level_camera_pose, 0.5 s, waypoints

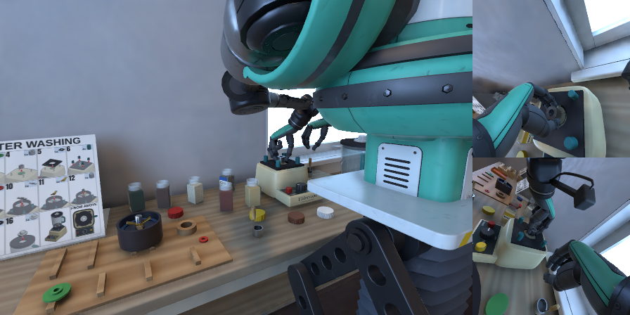R 306 193 943, -26 96 2, -96 -26 6, 10, tips 15 35 124, 21 59 125, 4 60 125, -12 60 122, -27 62 109. L 168 217 866, 0 100 0, 84 0 -54, 22, tips 15 -28 124, 24 -64 125, 7 -65 125, -10 -43 56, -22 -42 51. Base. Camera 343, -1 24 97, 100 3 0
R577548486474596502404474506010t500500500i500500500m500500500r500500500l500500500 L542554467500600500584500446022t500500500i500500500m500500500r500500500l500500500 B500500500

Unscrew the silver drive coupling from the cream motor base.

R576548485474596501404474506010i500500501 L542554466500600499583500444024t500501500i500499500m500499500
